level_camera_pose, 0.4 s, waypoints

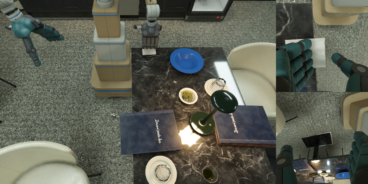R -472 635 642, 30 95 -8, 22 1 98, 156, tips 0 -96 181, 43 93 184, 14 93 184, -14 93 184, -43 93 184. L 101 858 949, 0 100 9, -4 -9 99, 51, tips 0 40 181, 43 -37 183, 14 -37 183, -14 -37 183, -43 -37 183. Camera 1630, 2 86 51, 100 -2 0
R382659410530595492522501598156t500500500i500500500m500500500r500500500l500500500 L525714487500600509496491599051t500500500i500500500m500500500r500500500l500500500

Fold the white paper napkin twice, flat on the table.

R382659411 L525719489502593464497536593052
